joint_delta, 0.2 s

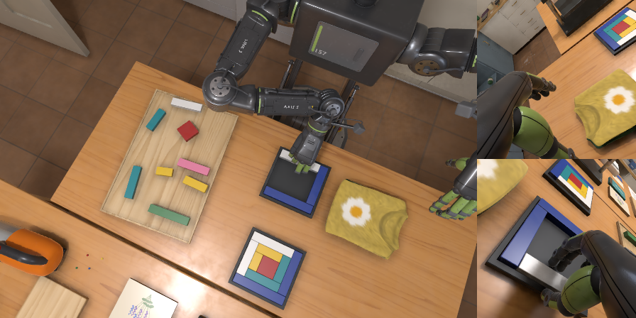R joints 85 8 -97 121 45 -103 111, 373 41 27, 5 -2 -100, 100 -2 5, 33, tips 15 23 124, 24 71 125, 7 71 126, -10 40 65, -22 40 59. L joints 4 114 27 119 105 -74 39, 384 329 291, 0 0 -100, -100 0 0, 96, tips 15 12 123, 21 -106 124, 4 -106 125, -13 -107 122, -28 -104 102. Torso joints 369. Base. Camera 692 -32 1014, -24 -12 -96, -41 91 -1

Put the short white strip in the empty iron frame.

R505501509503508495497499t500500500i499500500m500500500r500500501l501499502
